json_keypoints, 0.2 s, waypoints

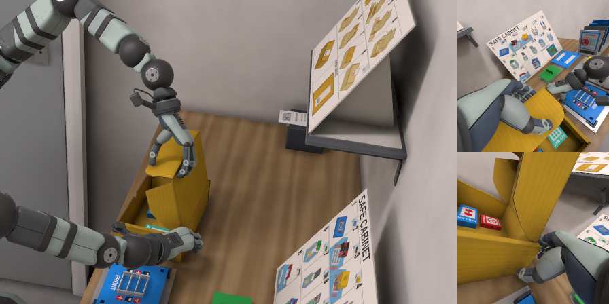R 627 -50 822, 4 50 -86, 72 59 37, 40, tips 12 13 105, 17 66 105, 3 66 105, -11 67 102. L 578 4 1000, -22 -38 -90, -96 23 14, 55, tips 13 -6 104, 18 -73 105, 3 -73 105, -11 -73 102. Base. Camera 797 -1143 1812, -7 84 -54, 98 15 10
{"right": {"points": [622.6, -110.3, 925.9, 605.1, -67.8, 811.1, 648.5, -32.6, 833.3], "thumb": [12.2, 13.0, 104.5], "index": [17.5, 65.9, 105.2], "middle": [3.3, 65.6, 105.4], "ring": [-10.8, 66.5, 102.3]}, "left": {"points": [603.7, 49.8, 1107.8, 541.6, 12.8, 1004.9, 613.6, -4.3, 994.7], "thumb": [13.2, -5.6, 104.2], "index": [18.2, -72.9, 105.1], "middle": [3.1, -72.9, 105.5], "ring": [-10.9, -72.7, 102.0]}, "base": [0.0, 0.0, 0.000]}

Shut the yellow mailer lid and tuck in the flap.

{"right": {"points": [623.0, -110.2, 925.8, 605.3, -67.9, 811.0, 648.5, -32.4, 833.1], "thumb": [12.3, 12.9, 104.5], "index": [18.1, 65.6, 105.1], "middle": [3.3, 65.0, 105.0], "ring": [-10.8, 66.3, 102.3]}, "left": {"points": [569.1, 52.8, 1098.0, 522.8, 14.2, 988.0, 593.9, -2.5, 988.1], "thumb": [12.7, -6.0, 104.4], "index": [18.0, -72.5, 105.6], "middle": [3.1, -71.5, 105.5], "ring": [-10.8, -71.7, 102.0]}, "base": [0.2, 0.0, 0.000]}
